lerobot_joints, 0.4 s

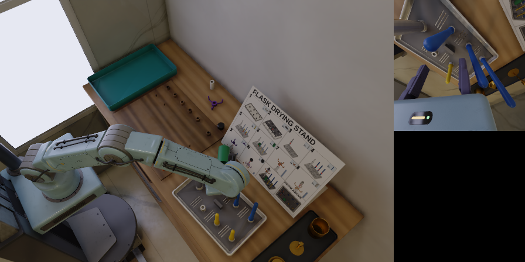R joints 46 54 -7 56 -7 88 40, 530 -469 158, 15 17 -97, 85 -53 4, 63. Torso joints 512. Base. Camera 246 -743 1145, 29 45 -84, 80 -60 -5
{"j1.pos": 45.9, "j2.pos": 53.6, "j3.pos": -6.6, "j4.pos": 55.7, "j5.pos": -6.7, "j6.pos": 87.6, "j7.pos": 40.4, "grip.pos": 87, "t1.pos": 512.4, "forward.pos": 0.0, "left.pos": 0.0, "turn_left.pos": 0.0}

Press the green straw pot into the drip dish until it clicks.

{"j1.pos": 42.9, "j2.pos": 56.3, "j3.pos": -1.9, "j4.pos": 49.4, "j5.pos": -20.5, "j6.pos": 96.5, "j7.pos": 11.6, "grip.pos": 87, "t1.pos": 512.4, "forward.pos": 0.0, "left.pos": -0.1, "turn_left.pos": 0.0}
